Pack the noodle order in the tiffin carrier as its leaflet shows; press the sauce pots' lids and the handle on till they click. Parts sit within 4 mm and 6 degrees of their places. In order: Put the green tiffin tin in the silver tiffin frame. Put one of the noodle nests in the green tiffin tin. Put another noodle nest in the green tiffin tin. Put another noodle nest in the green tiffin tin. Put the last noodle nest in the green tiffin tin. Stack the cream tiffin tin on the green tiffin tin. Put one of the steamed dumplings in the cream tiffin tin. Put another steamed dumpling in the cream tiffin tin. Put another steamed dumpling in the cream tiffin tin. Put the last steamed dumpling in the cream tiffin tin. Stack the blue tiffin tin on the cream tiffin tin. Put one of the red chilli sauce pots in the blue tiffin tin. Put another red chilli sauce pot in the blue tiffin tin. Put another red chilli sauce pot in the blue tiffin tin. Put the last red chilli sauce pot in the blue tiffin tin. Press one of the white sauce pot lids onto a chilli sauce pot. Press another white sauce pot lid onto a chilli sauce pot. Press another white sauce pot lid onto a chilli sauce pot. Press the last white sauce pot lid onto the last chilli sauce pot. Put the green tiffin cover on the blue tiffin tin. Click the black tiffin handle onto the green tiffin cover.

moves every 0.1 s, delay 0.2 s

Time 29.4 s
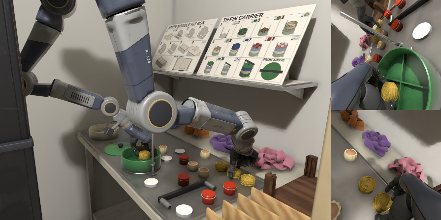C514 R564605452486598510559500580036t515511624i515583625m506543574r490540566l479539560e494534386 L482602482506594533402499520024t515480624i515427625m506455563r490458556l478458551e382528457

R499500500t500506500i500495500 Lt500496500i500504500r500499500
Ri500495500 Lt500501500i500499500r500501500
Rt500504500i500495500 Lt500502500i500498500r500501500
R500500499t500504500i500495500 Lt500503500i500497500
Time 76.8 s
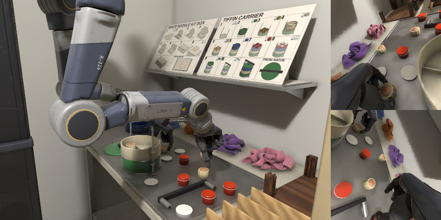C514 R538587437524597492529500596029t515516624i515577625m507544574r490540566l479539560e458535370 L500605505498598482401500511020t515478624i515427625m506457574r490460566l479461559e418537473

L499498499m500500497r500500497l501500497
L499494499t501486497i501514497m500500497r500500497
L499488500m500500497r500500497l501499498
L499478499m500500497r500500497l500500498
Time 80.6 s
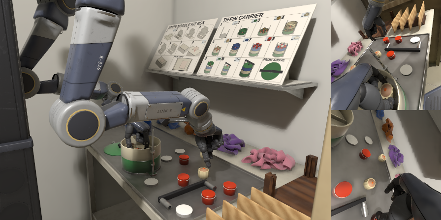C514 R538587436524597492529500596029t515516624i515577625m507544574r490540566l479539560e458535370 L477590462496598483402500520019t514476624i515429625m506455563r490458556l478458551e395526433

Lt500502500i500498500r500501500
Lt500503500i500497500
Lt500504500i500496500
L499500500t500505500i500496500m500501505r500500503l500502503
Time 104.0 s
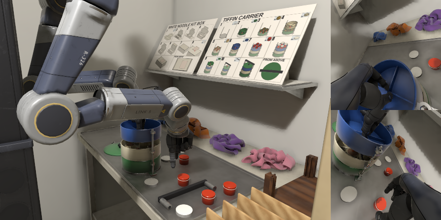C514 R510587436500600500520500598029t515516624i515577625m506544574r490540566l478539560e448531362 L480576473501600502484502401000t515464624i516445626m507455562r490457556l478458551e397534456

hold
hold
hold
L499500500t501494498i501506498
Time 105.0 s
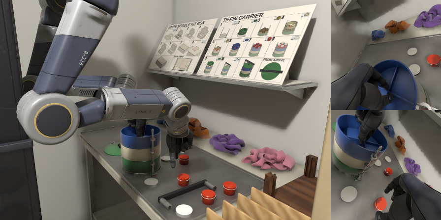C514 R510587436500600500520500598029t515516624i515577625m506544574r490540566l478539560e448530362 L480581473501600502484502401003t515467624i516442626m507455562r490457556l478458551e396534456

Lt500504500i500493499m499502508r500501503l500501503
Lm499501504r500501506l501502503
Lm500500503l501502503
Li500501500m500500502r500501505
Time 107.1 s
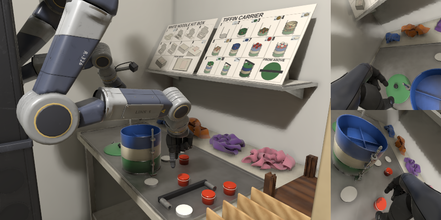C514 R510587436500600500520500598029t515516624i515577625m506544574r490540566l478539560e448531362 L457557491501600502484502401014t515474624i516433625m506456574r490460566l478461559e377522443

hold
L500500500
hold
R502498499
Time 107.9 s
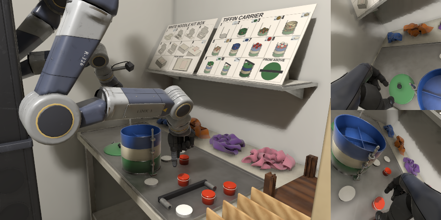C514 R512585436500600500520500598029t515516624i515577625m506544574r490540566l478539560e449531362 L454556493501600503484503401014t515474624i516433625m506456574r490460566l478461559e375520441

R532481496
R527484497
R518489498
R509494498
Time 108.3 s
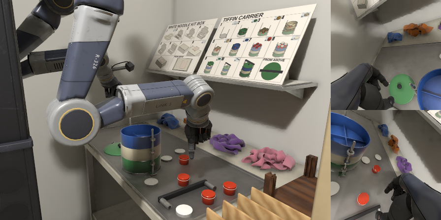C514 R526578434500600500520500598029t515516624i515577625m506544574r490540566l478539560e457534369 L455557493501600503484503401014t515474624i516433625m506456574r490460566l478461559e375520441

R503497499
hold
hold
hold
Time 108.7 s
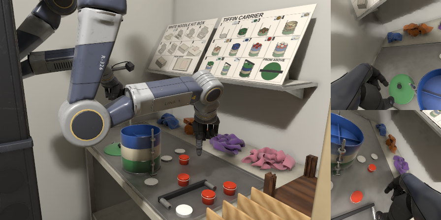C514 R529575434500600500520500598029t515516624i515577625m506544574r490540566l478539560e461536372 L455557493501600503484503401014t515474624i516433625m506456574r490460566l478461559e375520441

B496502500
B485508500
B472515500
B462520500
B457522501
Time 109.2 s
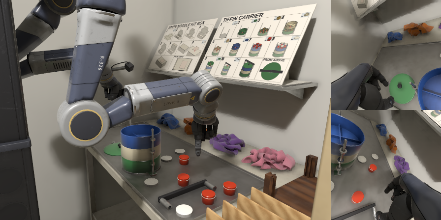C514 R526576433499600500520500598029t515516624i515577625m506544574r490540566l478539560e453536371 L451557492500600503484503401014t515473624i516433625m506456574r490460566l478461559e368519440

B460521501
B471516500
R506502501500500501500 B486508500
R509504501
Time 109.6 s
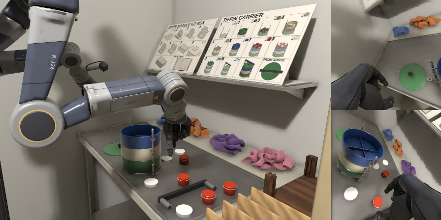C514 R505575431501600500520500598029t515516624i515577625m506544574r490540566l478539560e438535369 L430556490501600503484503401014t515474624i516433625m506456574r490460566l478461559e352519439

hold
hold
hold
hold
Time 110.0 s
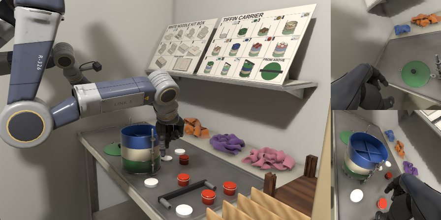C514 R503576432500600500520500598029t515516624i515577625m506544574r490540566l478539560e435536370 L428557490501600503484503401014t515474624i516433625m506456574r490460566l478461559e349520439

hold
hold
hold
hold
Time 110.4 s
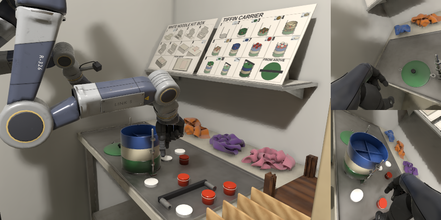C514 R502575431500600500520500598029t515516624i515577625m506544574r490540566l478539560e434536369 L427556490501600503484503401014t515474624i516433625m506456574r490460566l478461559e348520439

hold
R499502499e500503500 L499503499e500503500
R498509499e500510500 L498509499e500510500
R498517500e500517500 L498517500e500517500
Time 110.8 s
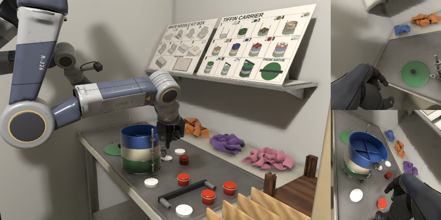C514 R503576431500600500520500598029t515516624i515577625m506544574r490540566l478539560e434536369 L428557490501600503484503401014t515474624i516433625m506456574r490460566l478461559e349520439

R499523500e499520500 L499523500e499520500
R500525500e499520500 L500525500e499520499
R500522500e500520500 L500522500e500520499
R500521500e500520500 L499520500e500520500
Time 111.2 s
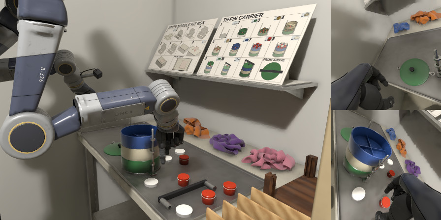C514 R502583431500600500520500598029t515516624i515577625m506544574r490540566l478539560e434542369 L427564490501600503484503401014t515474624i516433625m506456574r490460566l478461559e348526439

R499519499e500520500 L499519499e500520500
R499514499e501520500 L499515499e501521501
R499507500e501515500 L499507500e501516501
hold
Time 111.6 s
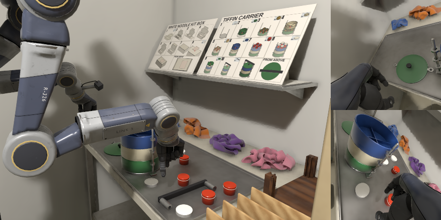C514 R502594431500600500520500598029t515516624i515577625m506544574r490540566l478539560e434553369 L427575490501600503484503401014t515474624i516433625m506456574r490460566l478461559e348537438

hold
hold
hold
R505500497500500501500t500498500i500503500 L502501502500502500500
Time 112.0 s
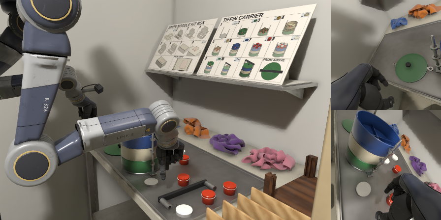C514 R502594432500600500520500598029t515516624i515577625m506544574r490540566l478539560e434555369 L428575490501600503484503401014t515474624i516433625m506456574r490460566l478461559e348539439

R513500493500499502500t500497500i500504500 L506503505500505500500
R524500487501498503500 L512505509500509500500
R534500482501497505500t500498500 L516506513500513500500
R541500479501497506500 L519506516500516500500
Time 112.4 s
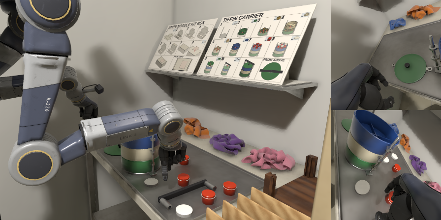C514 R505595430498600500519500598031t515515624i515579625m506544574r490540566l478539560e436555371 L429576491501600503481503402014t515474624i516433625m506456574r490460566l478461559e349540439

R543500478501497507500 L520507517499517500500
R541499479501497506500 L520507518500516500500
R537499481501497505500 L520507518500516500500
R526499485500498504500 L520507517500517500500
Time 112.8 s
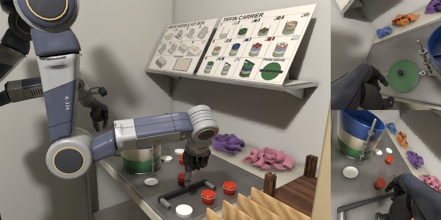C514 R522595421489599502515500599034t515513624i515581625m506544574r490540566l478539560e454556380 L437579498501600501459501409014t515474624i516433625m506456574r490460566l478461559e354544443

R515499491500499502500 L520506517500517500500
R506499496 L519506517500517500500
L518507517500517500500
L518507516500516500500
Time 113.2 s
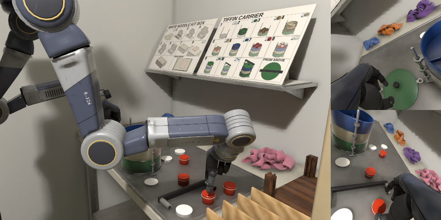C514 R534595415483598502511499599034t515513624i515581625m506544574r490540566l478539560e469553384 L447583506500600501437501422014t515474624i516433625m506456574r490460566l478461559e363550448

R499500500 L517506515500514500500
L512504511500510500500
L507502506500506499500
L502501502500503499500
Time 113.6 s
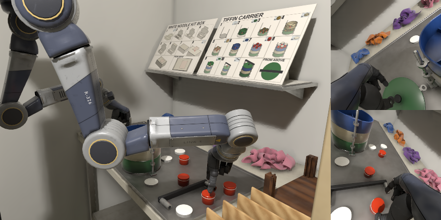C514 R535595415483599502511500599034t515513624i515581625m506544574r490540566l478539560e469553384 L455586513500600500420500440014t515474624i516433625m506456574r490460566l478461559e373554454

L499500501
hold
hold
hold
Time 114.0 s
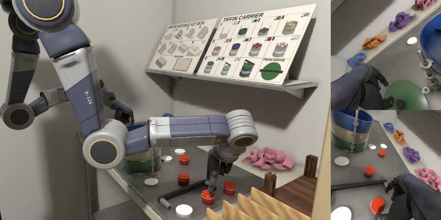C514 R535595415483599502511500599034t515513624i515581625m506544574r490540566l478539560e469553384 L457587515500600500416500445014t515473624i516433625m506456574r490460566l478461559e376555455

hold
hold
L498500499
hold
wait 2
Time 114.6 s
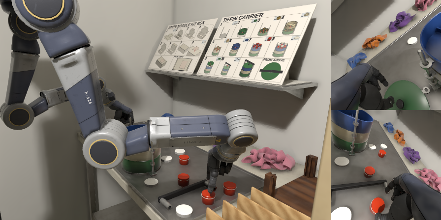C514 R535595415483599502511500599034t515513624i515581625m506544574r490540566l478539560e469553384 L457587515500600500417500445014t515473624i516433625m506456574r490460566l478461559e376555455

R499504499
R499510499
R498516499
R499519500500500500500
R499516500
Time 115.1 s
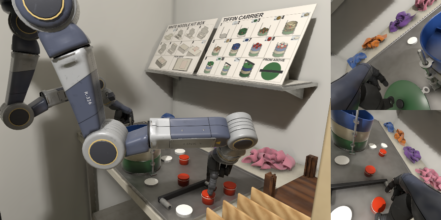C514 R535597415483598502511500599034t515513624i515581625m506544574r490540566l478539560e469553383 L457587515500600500417500445014t515473624i516433625m506456574r490460566l478461559e376555455

R499510500
R499504499
hold
hold
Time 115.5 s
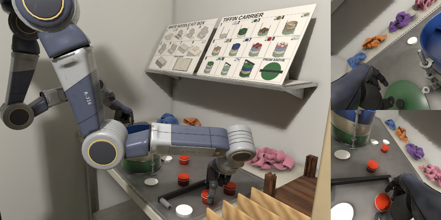C514 R535604415483598502511500599034t515513624i515581625m506544574r490540566l478539560e468553383 L457587515500600500417500445014t515473624i516433625m506456574r490460566l478461559e376555455

hold
R499500500t500505500i500496500
R499501500i500495500
Rt500505500i500495500
Rt500504500i500495500
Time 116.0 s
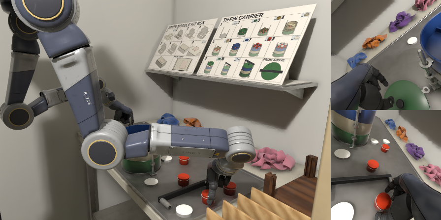C514 R535604415483598502511500599029t515516624i515578625m506544574r490540566l478539560e468553383 L457587515500600500417500445014t515473624i516433625m506456574r490460566l478461559e376555455

Rt500504500i500495500
Rt500504500i500495500
Rt500504500i500495500
Rt500502499i500497499
Rt500508498i501492498m500500498r500500499l501501498
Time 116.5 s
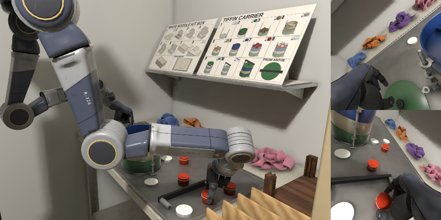C514 R535605415483598502511500599022t515520625i515573626m506544574r490540566l478539560e468553383 L457587515500600500417500445014t515473624i516433625m506456574r490460566l478461559e376555455

R499499500t501513497i502487497m500500497r500500497
R498493501t501514497i501487497m500500497l501501497
R494486502t501514497i501487497m500500497r500500497
R484476506m500500497r500500497l500500498
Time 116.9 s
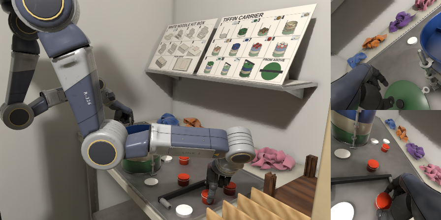C514 R534604415483598502511500599021t515522624i516571625m506544572r490540564l479539558e468553383 L457587515500600500417500445014t515473624i516433625m506456574r490460566l478461559e376555455

R474468510500501500500m500500497r500500497l500500498
R467464512m500500497r500500497l500500498
R462463514500501500500
R461464515m500500497r500501497l500501498
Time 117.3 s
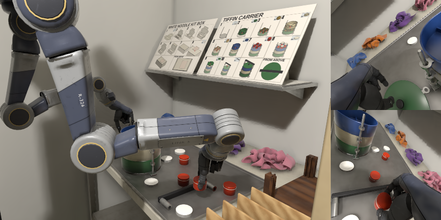C514 R526593418483599502512500599020t515522624i515571625m506544568r490540560l479540555e462554383 L457587515500600500417500445014t515473624i516433625m506456574r490460566l478461559e376555455

R461464515500501501500
R461463515500502501500m500500497l500501498
R461463515m500501498r499501499
R461465516500501501500
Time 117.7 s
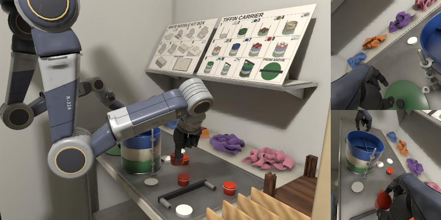C514 R507574426484599502515500599020t515522624i515571625m506544564r490541557l478541552e449556378 L457587515500600500417500445014t515473624i516433625m506456574r490460566l478461559e376555455

R463468517
R466477525501501501500r500501499l500501499
R469489533
R473499541500501500500
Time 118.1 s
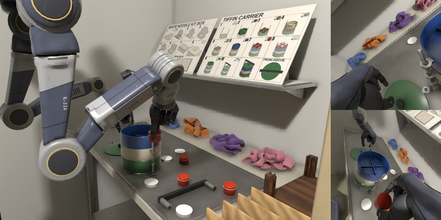C514 R493561433483599502516500599021t515522624i515571625m506545563r490542557l478541552e446556377 L457587515500600500417500445014t515473624i516433625m506456574r490460566l478461559e376555455

R476506546500502500500
R476509548
R476509548501501500500
R477509547501501500500
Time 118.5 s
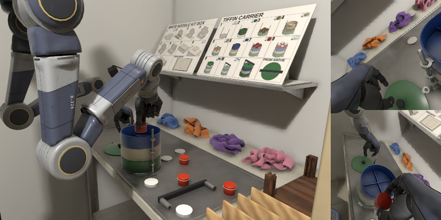C514 R479562454483598502518501598021t515522624i515571625m506545563r490542556l478542551e448556377 L457587515500600500417500445014t515473624i516433625m506456574r490460566l478461559e376555455

R479508543501502500500
R484506532
R490504520
R496502509
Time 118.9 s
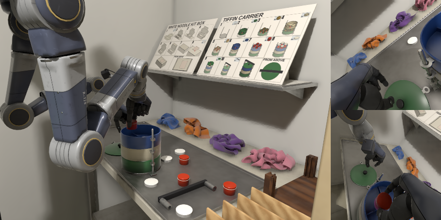C514 R471566472482598503520501598021t515522624i515571625m506545563r490542556l478542551e453556382 L457587515500600500417500445014t515473624i516433625m506456574r490460566l478461559e376555455

hold
hold
hold
hold
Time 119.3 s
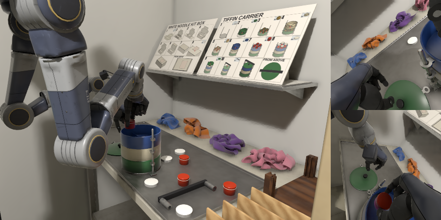C514 R469567476483598503520500598021t515522624i515571625m506545563r490542556l478542551e454555385 L457587515500600500417500445014t515473624i516433625m506456574r490460566l478461559e376555455

R500506499
R500513498
R500521498
R500525498
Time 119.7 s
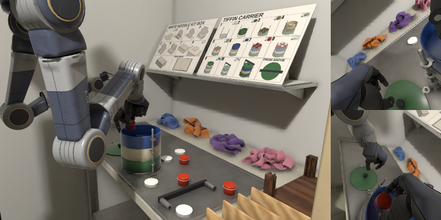C514 R469569475483598504520500598021t515522624i515571625m506545563r490542556l478542551e454556384 L457587515500600500417500445014t515473624i516433625m506456574r490460566l478461559e376555455

R500519499
R499511499
R499505499
R499501499500500499500
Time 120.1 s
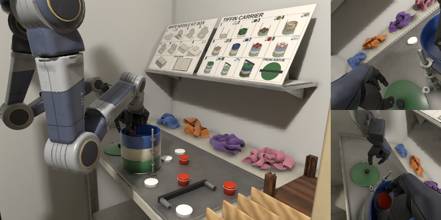C514 R469578475483598503520500598021t515522624i515571625m506545563r490542556l478542551e451556380 L457587515500600500417500445014t515473624i516433625m506456574r490460566l478461559e376555455

hold
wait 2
Rt501510498i501490498 Lt500506500i499495500
R500500499t500503500i500497500 Lt500514500i499487500
Rt500499500i500501500
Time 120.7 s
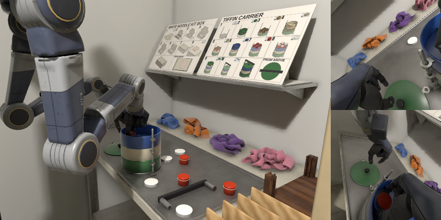C514 R469578475483599503520500598021t515522624i515571625m506545563r490542556l478542551e451556379 L457587515500600500417500445014t515473624i516433625m506456574r490460566l478461559e376555455

Rt500498500i500502500 Li500492500
Rt500497500i500503500
hold
Rt500498500i500502500m500500501r500500501l500500501
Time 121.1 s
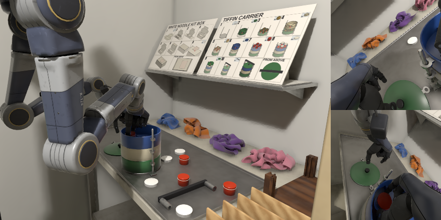C514 R469579475483599503520500598024t515520624i515573625m506545563r490542556l478542551e451556379 L457587515500600500417500445033t515486624i515420625m506456575r490460566l478461559e376555455

Ri500502500m500499505r500500503l500498503
Rt500499500m500498507r500499504l501497504
Rt500499500m500499507r500498507l501499503
Ri500501500m500500506r500500504l500500502
Rr500500503l500500502
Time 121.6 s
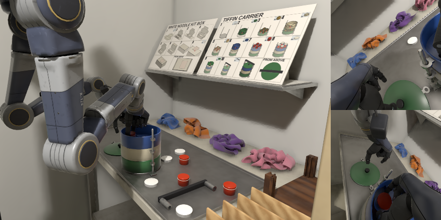C514 R470579475483599503520500598027t515518624i515576625m506543568r490542559l478540554e451556379 L457587515500600500417500445035t515487624i515419625m506456575r490460566l478461559e376555455

Rr500500502
Rr500500502l500500502
R499499499r500500502 L500499500
R500493498l501500502 L506499499500502500500
R503486497m500500501r500499501 L514500498500505500500
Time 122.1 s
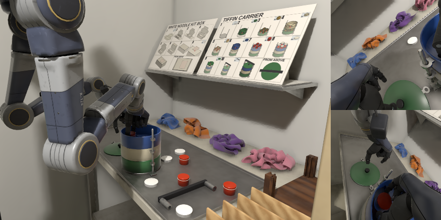C514 R470579475483599503520500598028t515517624i515577625m506543574r490541564l478540557e451556379 L457587515500600500417500445035t515487624i515419625m506456575r490460566l478461559e376555455

R513477492500500499500 L527500497500509500500
R522471487499501498500l500499501 L539499496500512500500
R531469481499501497500 L546499496500514500500
R537472477499501497500 L548499496501515500500
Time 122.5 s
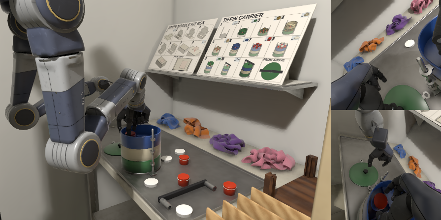C514 R472573474484599504520500598028t515517624i515577625m506543574r490540566l479540559e452556381 L464587515500600500413500451035t515487624i515419625m506456575r490460566l478461559e381556458

R539480476499501497500 L549499494501515500500
R540491476499501496500 L548499492500515499500
R540505475499501496500 L543501487500515499500
R540517475499501496500 L538503479500515499500
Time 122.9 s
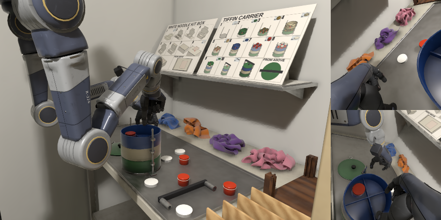C514 R488561465489599503522500598028t515517624i515577625m506543574r490540566l478539560e456555385 L485587513499600500404499472035t515487624i515419625m506456575r490460566l478461559e397556468

R541523474498501496500 L533506469500515499500
R541524475499502496500 L529508463500515499500
R541524475499502496500 L528509459500515499500
R540525475499501496500 L527508460500515500500
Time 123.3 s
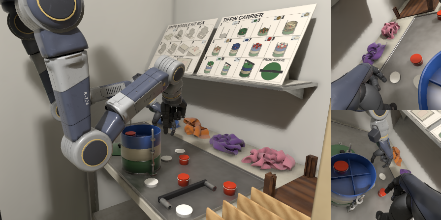C514 R507567453494600501523500597028t515517624i515577625m506543574r490540566l478539560e457555384 L503589504499600500400499496035t515487624i515419625m506456575r490460566l478461559e409553473

R541524476499501496500 L525508462500514500500
R541524475499502496500 L523507465500513499500
R541524475499501496500 L516505475500509499500
R540524476499501496500 L509503485500505499500
